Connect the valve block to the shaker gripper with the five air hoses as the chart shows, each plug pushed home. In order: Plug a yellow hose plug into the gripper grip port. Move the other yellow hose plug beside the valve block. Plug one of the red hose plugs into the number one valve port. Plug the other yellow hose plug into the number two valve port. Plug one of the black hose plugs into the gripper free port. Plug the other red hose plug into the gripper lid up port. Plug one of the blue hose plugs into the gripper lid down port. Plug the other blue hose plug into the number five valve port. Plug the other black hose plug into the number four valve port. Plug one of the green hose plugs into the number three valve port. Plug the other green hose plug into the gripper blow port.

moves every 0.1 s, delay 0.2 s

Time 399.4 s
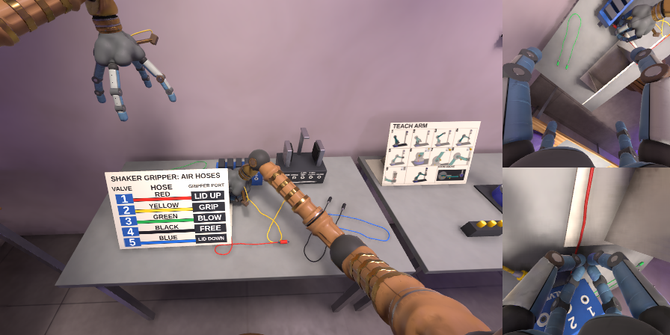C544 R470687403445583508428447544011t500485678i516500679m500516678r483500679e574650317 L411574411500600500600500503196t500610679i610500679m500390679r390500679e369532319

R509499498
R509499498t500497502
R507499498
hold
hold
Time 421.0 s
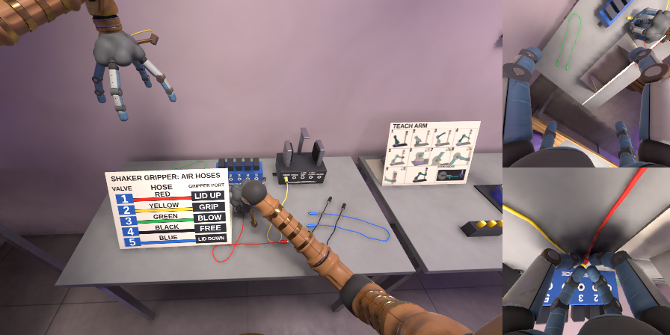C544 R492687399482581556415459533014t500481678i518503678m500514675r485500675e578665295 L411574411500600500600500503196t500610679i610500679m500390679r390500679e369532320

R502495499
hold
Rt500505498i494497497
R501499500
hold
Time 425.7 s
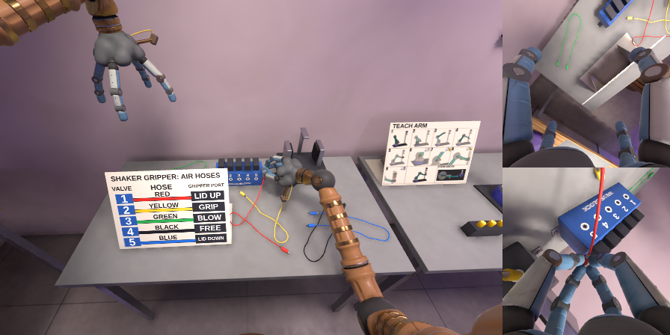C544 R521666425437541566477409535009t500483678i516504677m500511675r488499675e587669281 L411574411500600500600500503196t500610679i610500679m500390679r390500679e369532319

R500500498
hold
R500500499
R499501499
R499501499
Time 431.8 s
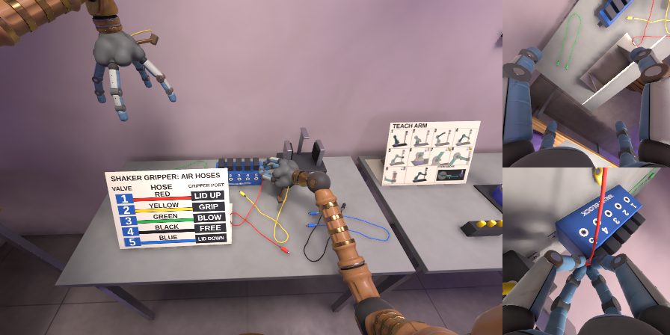C544 R518668426437540567477409534006t500486677i515509677m499511675r490499674e586669281 L411574411500600500600500503196t500610679i610500679m500390679r390500679e369532320

R504497497
R504497496t500512493i481492489m501486491r512502492
R504497497t500510495i485492492m501490494r508502495
R502497498
Rt500510494
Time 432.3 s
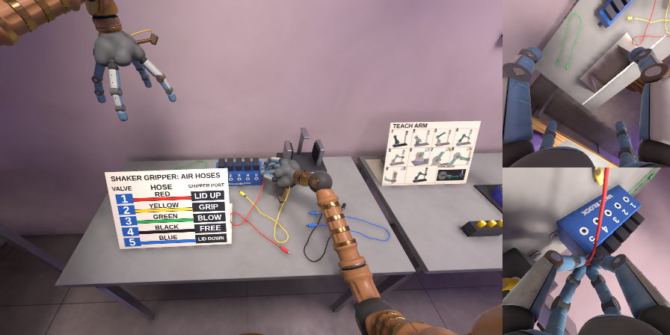C544 R519667425437541566477409535005t500485677i514509677m499510675r491498674e586669280 L411574411500600500600500503196t500610679i610500679m500390679r390500679e369532319

R501499499
hold
hold
R503499493
R504498487
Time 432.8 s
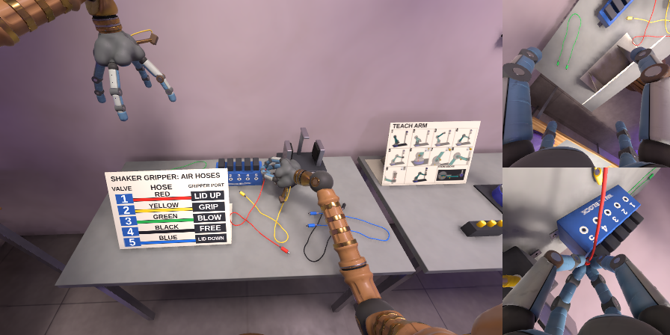C544 R520667424437541566477409535005t500485677i514508677m499510675r491497674e586669280 L411574411500600500600500503196t500610679i610500679m500390679r390500679e369532319

R503499482
R500500480i485491491
R497501483t500511494i483491490m501489493r510503494
R492502487500501499500t500513492i481491488m501486491r512503492
R486506491t500511494i483492490m501488493r510502494
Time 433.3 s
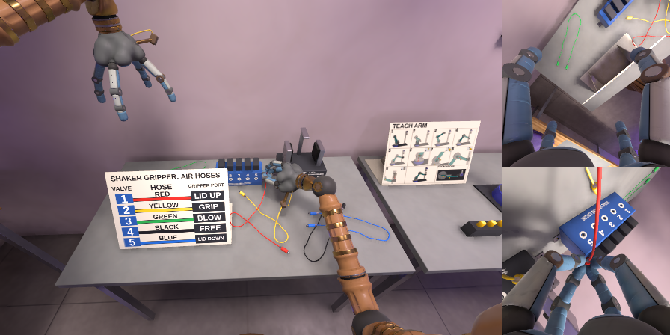C544 R521666418437541567477409534005t500485677i514508677m499510675r491497674e582673273 L411574411500600500600500503196t500610679i610500679m500390679r390500679e369532320

R481509495500501499500t500510494i485491491m501490494r509502495
R479509496501502498500
R480507495501502498500
R481506495
R481505496500501499500
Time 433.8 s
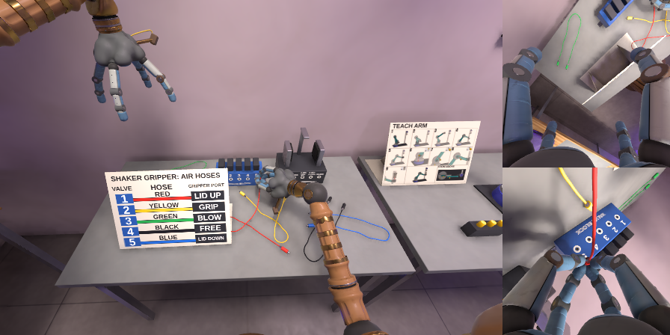C544 R512670414440542568476409534005t500485677i514508677m499509675r491497674e575675269 L411574411500600500600500503196t500610679i610500679m500390679r390500679e369532320

R482505497500502498500
R482505497
R481504496500501499500
R480503496501502499500
R480503497501502499500
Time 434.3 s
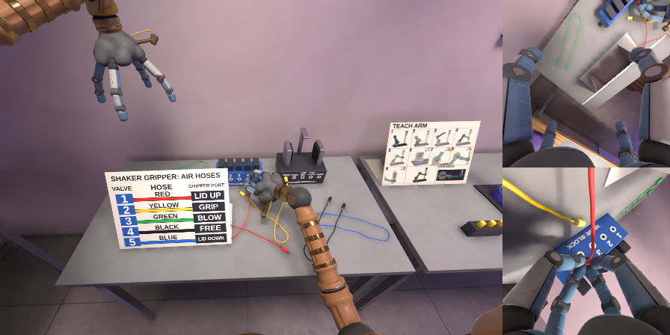C544 R500674412443544570474410535005t500485677i514508677m499509675r491497674e571675268 L411574411500600500600500503196t500610679i610500679m500390679r390500679e369532320

R480503497500501499500e503498509
R481503497500501499500
R482503497
R480503496500501499500
R479503496500502498500
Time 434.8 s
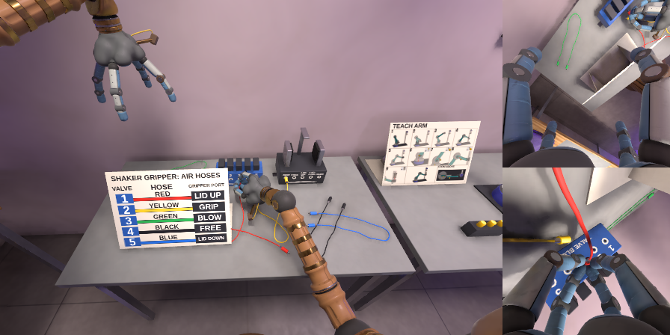C544 R489676411446545571473411535005t500485677i514508677m499509675r491497674e570675270 L411574411500600500600500503196t500610679i610500679m500390679r390500679e369532320

R479502498
R479502501501501499500
R480502501
R480501500t499512493i484492491m501489493r510503493
R484500500t499511494i485491492m501490494r509503495
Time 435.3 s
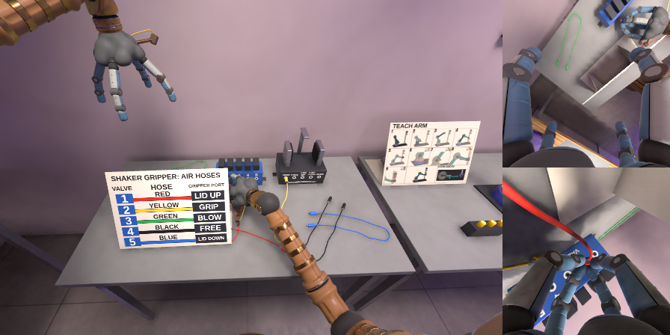C544 R478678411449546573471411536005t500485677i514508677m499509675r491497674e569674275 L411574411500600500600500503196t500610679i610500679m500390679r390500679e369532320

R490499499t499511494
R496499499t499511494
hold
hold
hold
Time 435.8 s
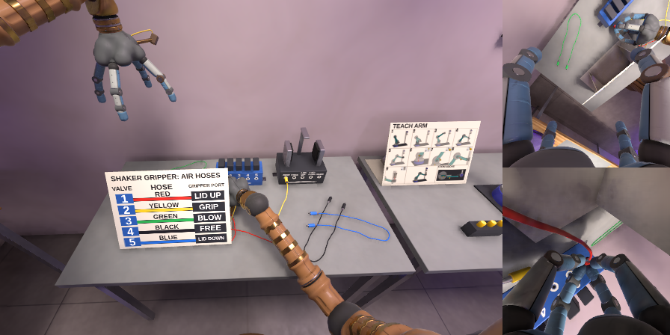C544 R470679411449546573471411536005t500485678i515508677m499509675r491497674e568673279 L411574411500600500600500503196t500610679i610500679m500390679r390500679e369532320

hold
R501500500
R502500502
R502500503
R502500502
R502499502
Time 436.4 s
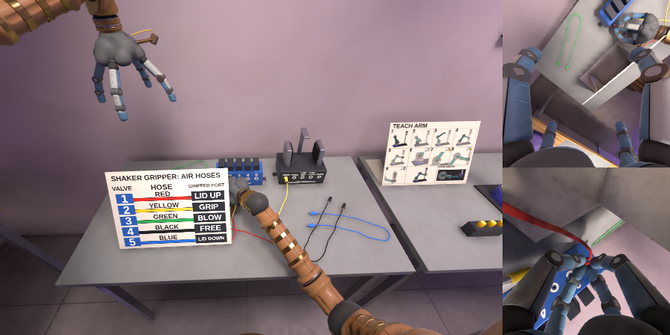C544 R471679412449546573471411536005t500485678i515508677m499509675r491497674e568673280 L411574411500600500600500503196t500610679i610500679m500390679r390500679e369532320

R503499501
R502500500
hold
hold
hold
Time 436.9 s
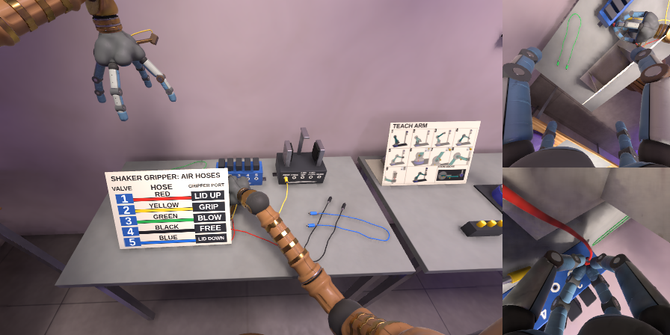C544 R471679413449546573471411535005t500485678i515508677m499509675r491497674e568672281 L411574411500600500600500503196t500610679i610500679m500390679r390500679e369532320

hold
R501498500
R501498501
R501499501
R501499499t499513492i482492489m501487491r512503492
Rt499514492
Rt499514492i481492489m501486491r513503492
Rt499514492
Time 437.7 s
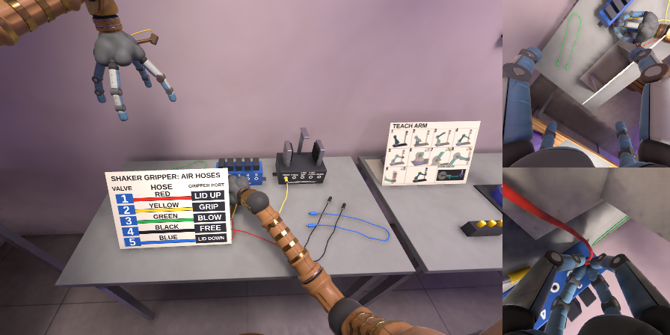C544 R471679413449546573471411536005t500485677i514508677m499509675r491497674e568672281 L411574411500600500600500503196t500610679i610500679m500390679r390500679e369532320

Rt499514492
Rt499514492
Rt499511494i485491492m500490494r509503495
R501500500t499511494
R501500501t499512493r509503494
Rt499512493i484492491m500489493r510503494
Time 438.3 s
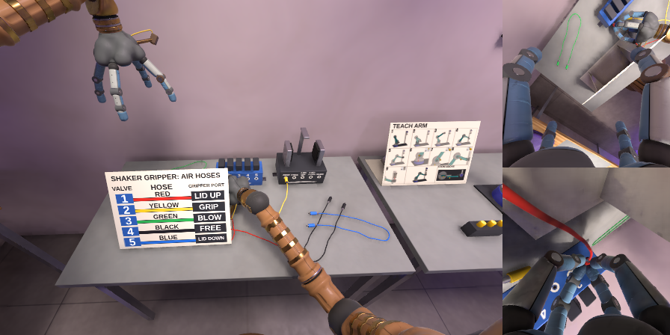C544 R471679413449546573471411536005t500485678i515508677m500509675r491497675e568672281 L411574411500600500600500503196t500610679i610500679m500390679r390500679e369532320

R502499502t499514492i481492489m500486492r512503492
Rt499516490i479492487m500484489r515503490
R501500501t498517490i477492486m500482488r516503489
R501500501t498517490
Rt498517490
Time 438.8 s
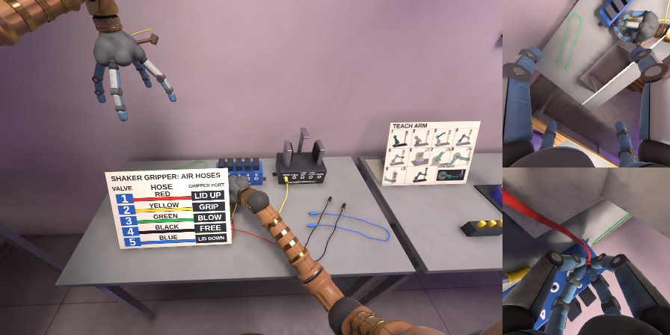C544 R471679414448545573471411535005t500485678i514508677m500509675r492497674e568672282 L411574411500600500600500503196t500610679i610500679m500390679r390500679e369532320

R501500502t498516490
Rt498516490
Rt498517490
Rt498517490
Rt498517490
Rt498517490
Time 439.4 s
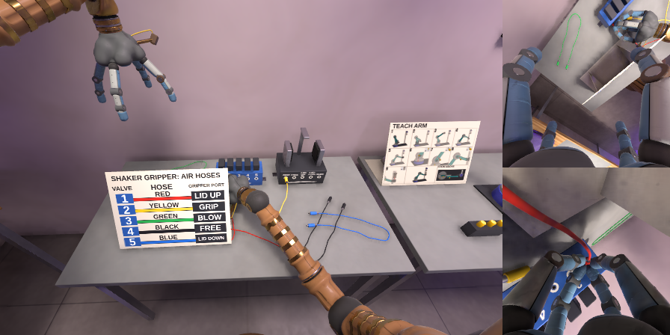C544 R471679415448545573471411535004t500485678i514508677m500509675r492497674e569672282 L411574411500600500600500503196t500610679i610500679m500390679r390500679e369532320

Rt498517489
Rt498517489
Rt498517489
Rt498516490
Rt498520487i473492482m500477484r520503485
Rt498522485i470492480m500475482r523503483
R501500502t498522485i470492479
Rt498522485m500475481
R502500502t498522485
Rt498522486i471491480
R502501503t498522486
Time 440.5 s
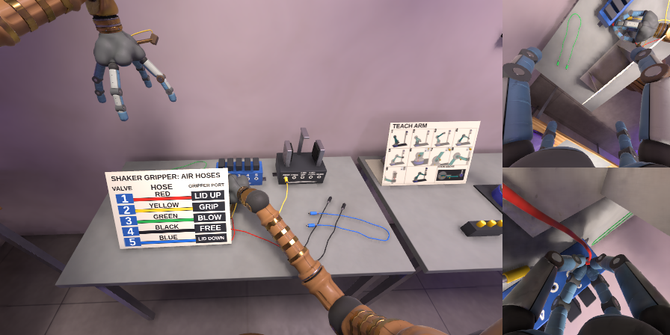C544 R471679415448545573471411535004t500486677i514508677m500509675r492497674e569672283 L411574411500600500600500503196t500610679i610500679m500390679r390500679e369532320

Rt498522486
R502501503t498522486
R502500504t498522485
Rt498522486
R502500504t498522486
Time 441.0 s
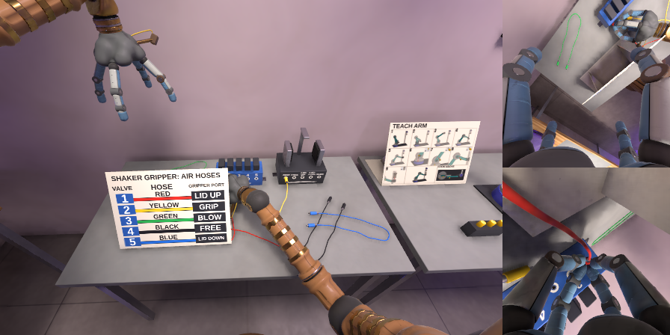C544 R471679415448545573471411535004t500486677i514508677m500509675r493497673e569671283 L411574411500600500600500503196t500610679i610500679m500390679r390500679e369532320

Rt498522485
Rt498522485
Rt498522485
Rt498522485
Rt498522485
Rt498522485
Rt498522485
Rt498522485
Rt498522485
R502501504t498522485
Rt498522485
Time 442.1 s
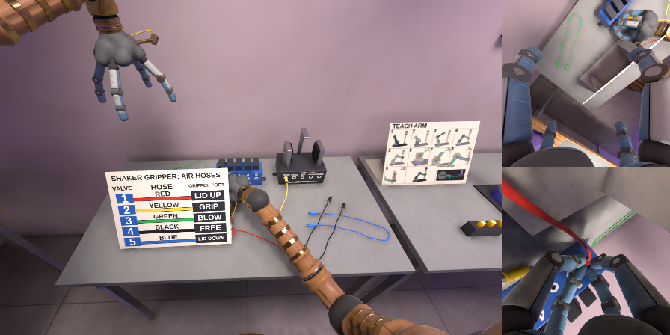C544 R471679415448545572471411535004t500486677i514508677m500509675r493497673e569671283 L411574411500600500600500503196t500610679i610500679m500390679r390500679e369532320

Rt498522485
R502501504t498522485
Rt498522485
R502501503t498522485
R502501503t498522485
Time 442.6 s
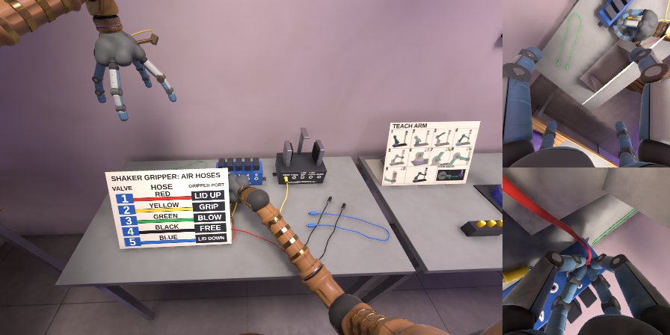C544 R471679416448545573471411535004t500486677i514508677m500509675r493497673e569671284 L411574411500600500600500503196t500610679i610500679m500390679r390500679e369532320

Rt498522485
R502501503t498522485
Rt498522485
Rt498522485
Rt498522486i471491481
Rt498522486
Rt498522485
Rt498522485
Rt498522485
R502501502t498522485
R502500501t498522485
R502500500t498522485
Rt498522485
Rt498522485
R502500499t498522485
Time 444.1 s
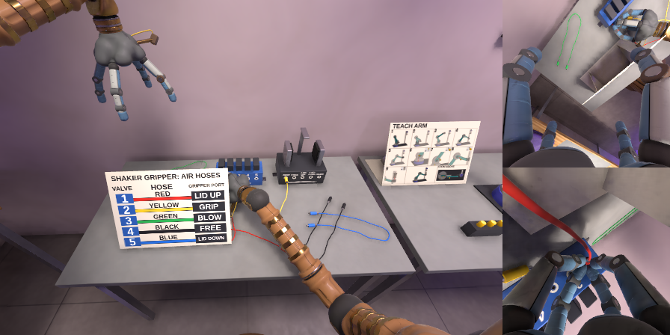C544 R471679416448545573471411535004t500486677i514508677m500509675r493497673e569671284 L411574411500600500600500503196t500610679i610500679m500390679r390500679e369532320

Rt498522486i472491481
R502500498t498522485
Rt498522485
R502501498t498522485
Rt498522485
R502501497t498522485
Rt498522485
Rt498522485
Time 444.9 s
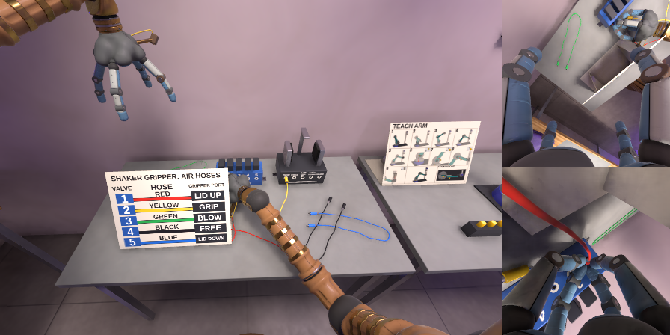C544 R471679416448545573472411535004t500486677i514509677m500509675r493497673e569671283 L412574411500600500600500503196t500610679i610500679m500390679r390500679e369532320

Rt498522485
Rt498522485
Rt497522485i472490481
Rt497522485
Rt497522485
Rt497522485
Rt498515491i481496489m500483489r515502490
R502500495t500504498i495498498m500496498r504500498
R502499493t500499500i501500500m500501500r499500500
R501498492t500498500m500501500
R500499493t500498500i503496500m500504501r496501501
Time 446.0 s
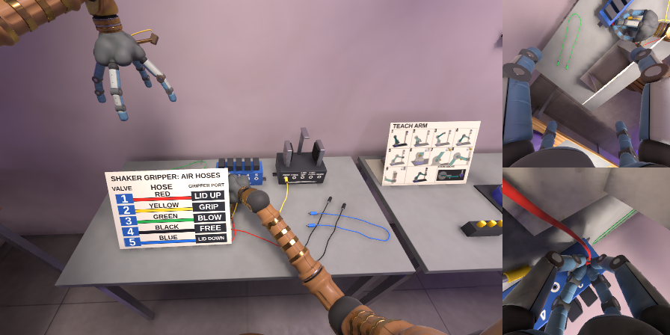C544 R472679414449545573472411535006t500485678i515510678m499511676r491497675e568672281 L412574411500600500600500503196t500610679i610500679m500390679r390500679e369532319

R500499494t500498500m501506502r494502503
R501499494i502496500m501506502r493502503
Rt500499501i502494501r494502503
Rt500499501
Rm500502501
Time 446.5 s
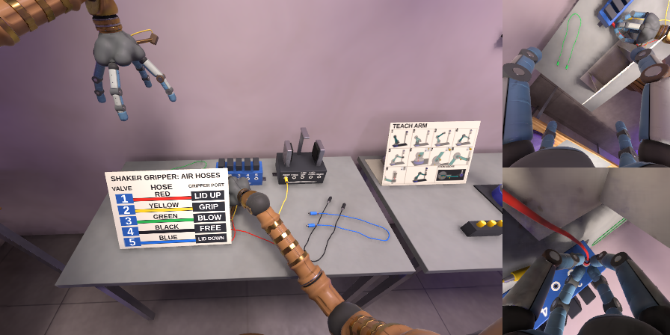C544 R471679412449546573471411535016t500482678i518504678m500517678r483499678e568673279 L411574411500600500600500503196t500610679i610500679m500390679r390500679e369532320

Rr499500501
R501498499t500496500i504499500m500505501r495500501
R504494497t500495500i505499500m500505500r495500500
R507491495m500504500
R509492494500498498500
R510493494500495496500
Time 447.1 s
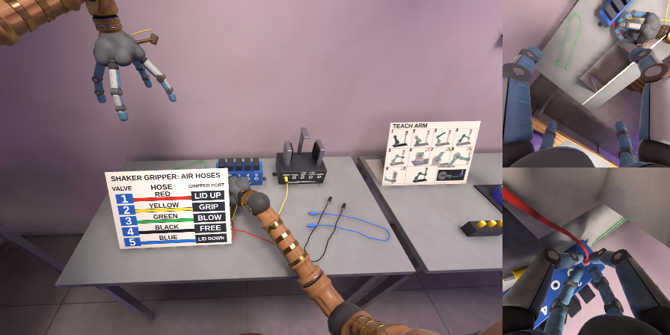C544 R472678411449545573471411535024t500478679i522500679m500522679r479500679e568673278 L411574411500600500600500503196t500610679i610500679m500390679r390500679e369532320

R511496495501493493500
R510498497501491491500
R509499498501491491500
R510499499501491491500
R509500498501491491500
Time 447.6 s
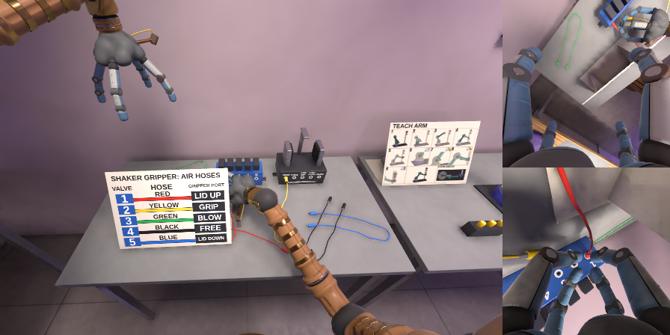C544 R477675409446550568459414531028t500476679i524500679m500524679r477500679e571673279 L411574411500600500600500503196t500610679i610500679m500390679r390500679e369532320

R509499499501491491500e516491518
R508499499501491491500
R509499499501491491500
R510498500501491491500
R509498499501491491500
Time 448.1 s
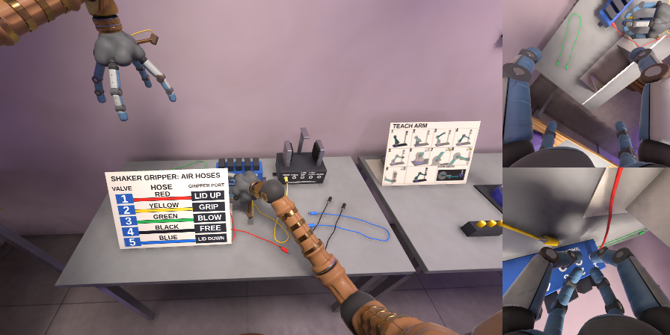C544 R481676408445559559439423519028t500476679i524500679m500524679r477500679e579668287 L411574411500600500600500503196t500610679i610500679m500390679r390500679e369532320

R509499498501491491500
R510501498501491491500
R510503498501491491500
R509505498501491490500
R509507499501491491500e514487518
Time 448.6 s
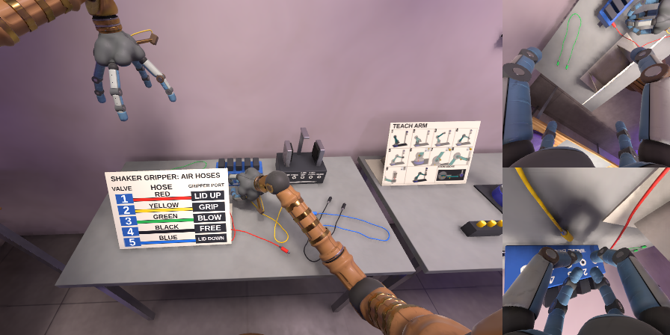C544 R486676408446566553425434507028t500476679i524500679m500524679r477500679e585665293 L411574411500600500600500503196t500610679i610500679m500390679r390500679e369532319

R509508499501491491500
R510509499501491491500
R508509498500492491500
R507507499500493493500
R505505499500495496500
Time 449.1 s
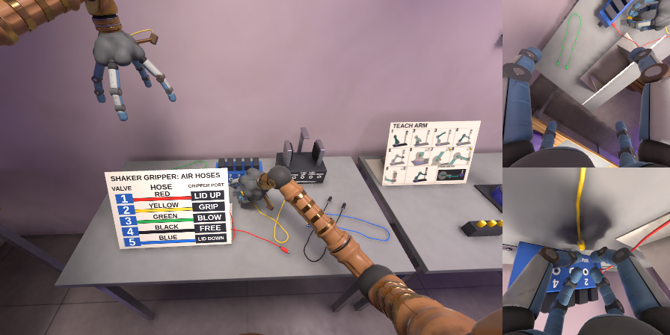C544 R491681407451574545415449491028t500476679i524500679m500524679r477500679e592659300 L411574411500600500600500503196t500610679i610500679m500390679r390500679e369532319

R504502499500498498500
hold
hold
hold
R500500500
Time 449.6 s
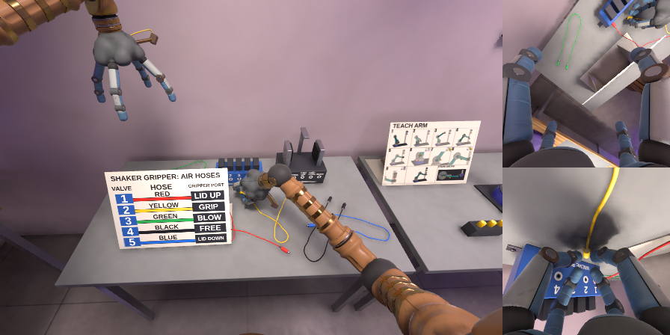C544 R493684407453578542412455485028t500476679i524500679m500524679r477500679e594657302 L411574411500600500600500503196t500610679i610500679m500390679r390500679e369532319

R499501500
R498502500
R498502500
R499501500
R501501499
R501501499
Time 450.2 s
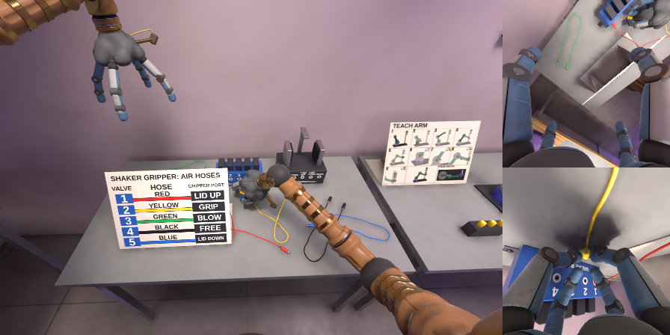C544 R492685407453578542412455485028t500476679i524500679m500524679r477500679e593656303 L411574411500600500600500503196t500610679i610500679m500390679r390500679e369532319

hold
R500500499
R501501499
R501501499
R500501499
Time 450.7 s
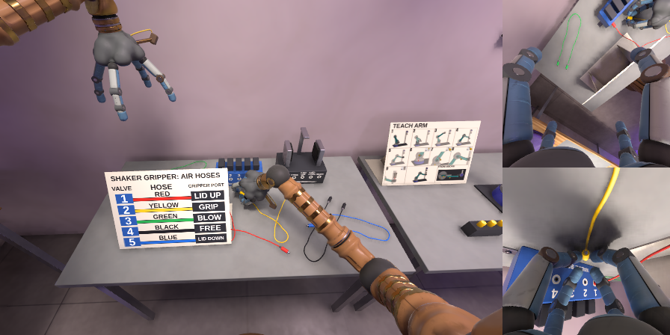C544 R491686407453578542412455485028t500476679i524500679m500524679r477500679e593657303 L411574411500600500600500503196t500610679i610500679m500390679r390500679e369532319

R500502499
R501502499
hold
R501502499
hold
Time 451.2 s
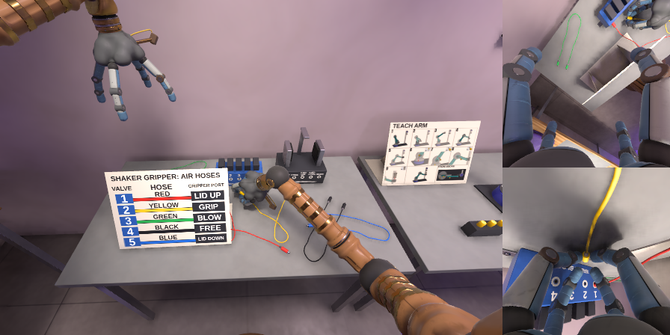C544 R491686407453578542412455485027t500477678i524500679m500524679r477500679e592657302 L411574411500600500600500503196t500610679i610500679m500390679r390500679e369532319

R500499499
Rt500497501
Rt500497501
hold
Rt500497502
hold
R501500499t500502501i496500500m500497500r503500500
R501503499t500504500i495500500m500495500r505500500
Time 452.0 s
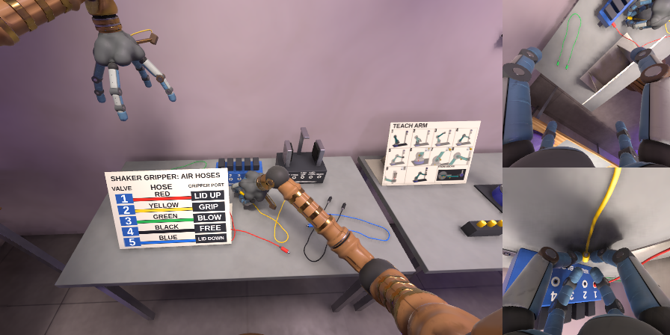C544 R491686407453578542412455485027t500477678i524500679m500524679r477500679e592657302 L411574411500600500600500503196t500610679i610500679m500390679r390500679e369532319

R500506499t500505500i495500500
R500507499t500500499i497499499m500498499r502500499
R500507498t500503498i490497494m500492495r508500495
Rt500506496i484495490m500485491r515500491
Rt500508496i482494489m500484490r516500490
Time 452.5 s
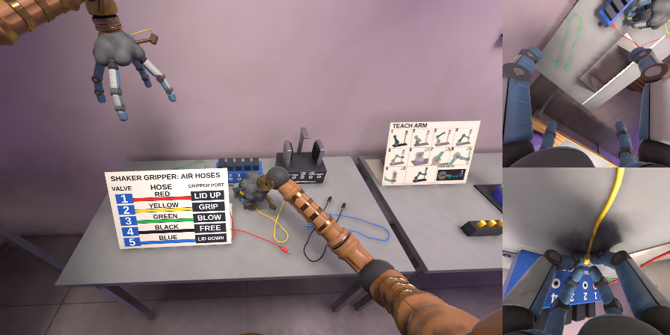C544 R492687408453578542412455485016t500483677i520503679m500519679r481500679e592657302 L411574411500600500600500503196t500610679i610500679m500390679r390500679e369532320

R499504498t500507496i483495490m500490494r510500494
hold
Ri484494491
hold
hold
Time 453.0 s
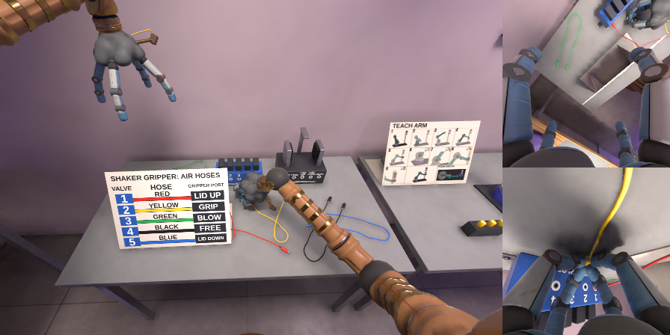C544 R492688408453578542412455485004t500486675i517507676m501509672r490499673e592658302 L411574411500600500600500503196t500610679i610500679m500390679r390500679e369532320

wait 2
R499502499
R499501499
R500500499
R500499499
R500498499
R501497499
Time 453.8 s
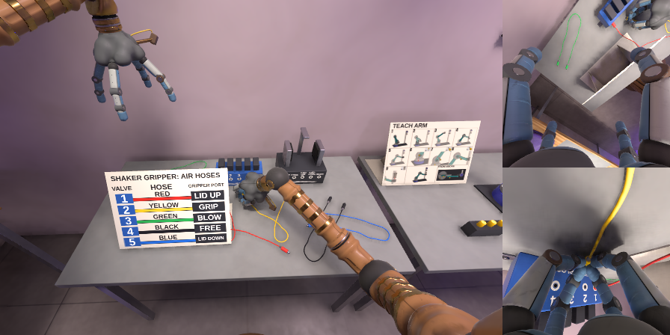C544 R492688407453578542412455485004t500486675i517507676m501509672r490499673e592658302 L411574411500600500600500503196t500610679i610500679m500390679r390500679e369532320

R501496499t500505498i487494493m499496498r505501497
R501495500t500501500i493494497m499502501r499502501
R501494499t500501500i495494498m499503502r497502502
R501494499
R501494499t500502499
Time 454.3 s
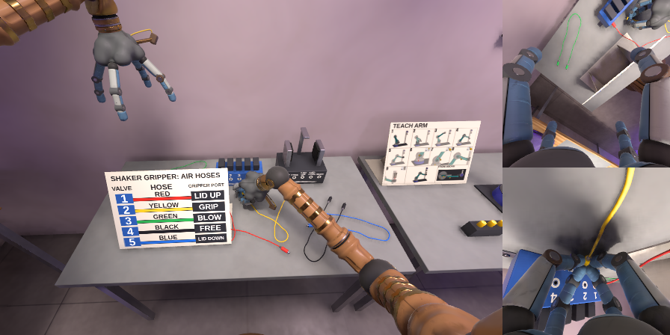C544 R492687407453578542412455485007t500484677i517506677m501511673r489499674e592657302 L411574411500600500600500503196t500610679i610500679m500390679r390500679e369532319

R501494499t500503498i494495497m500499500r501500499
hold
hold
hold
R502496498500502502500
R505493497499503505500
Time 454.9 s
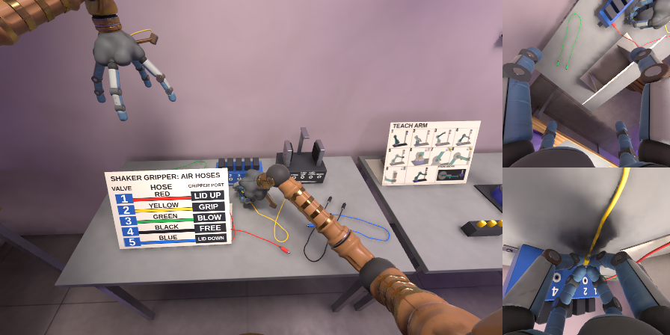C544 R492684407453578542412455485010t500483677i517504677m500512675r488499674e593657303 L411574411500600500600500503196t500610679i610500679m500390679r390500679e369532319

R509490497498505507500
R512488498498507509500
R512487498498508510500
R511487498498508509500
R510489498498507509500
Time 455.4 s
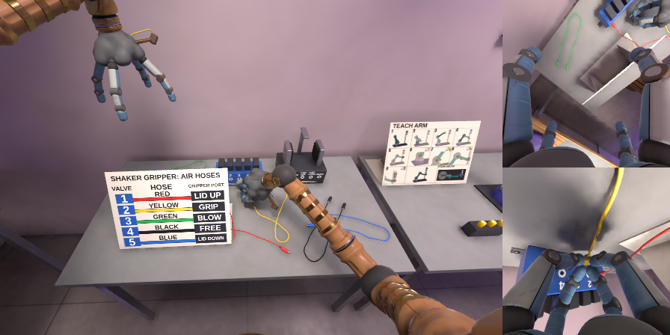C544 R495680407449574544416446493010t500483677i517504677m500512675r488499674e593660297 L411574411500600500600500503196t500610679i610500679m500390679r390500679e369532319

R511489499498507510500
R513490498498508510500
R515490498498508510500
R518490499498507510500
R518490499498507509500
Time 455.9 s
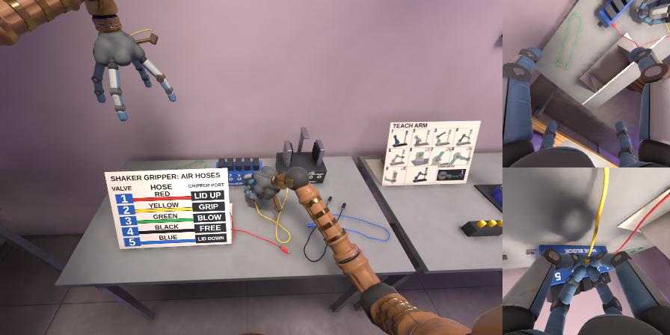C544 R500674406443566549427432507010t500483677i517504677m500512675r488499674e591665288 L411574411500600500600500503196t500610679i610500679m500390679r390500679e369532319

R519490501497508509500
R519491503497508510500
R518492503498507510500e499503491
R519493504498507509500
R517494505498507509500
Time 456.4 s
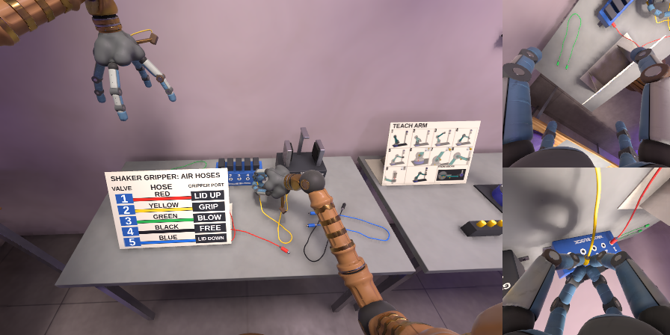C544 R510669407439557555443420521010t500483677i517504677m500512675r488499674e587670279 L411574411500600500600500503196t500610679i610500679m500390679r390500679e369532320

R514495507498508510500
R510497509498507509500
R508498511498507508500
R507499515499506508500r501501500
R505500518499506507500
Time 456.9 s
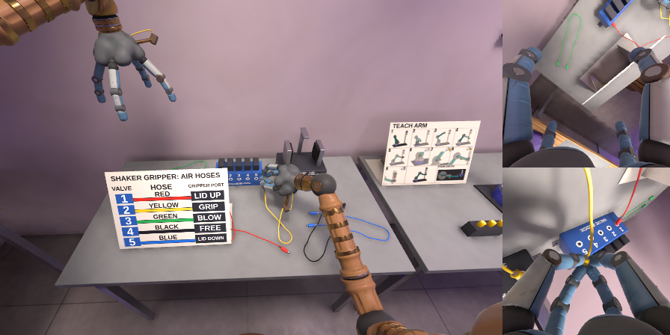C544 R518666412438549561462413531010t500483677i517504677m500512675r488499674e585671275 L411574411500600500600500503196t500610679i610500679m500390679r390500679e369532320

R504500519499505506500t500505498i493496496m500499499
R503499518499504505500t500506497i490496495m500496498r504501498
R502499515500503503500t500507496i489496494m499495497r506501497
R501499510t500508496i487496493m499493496r507501496
R501499504t500507497i489496495m499495498r504501498
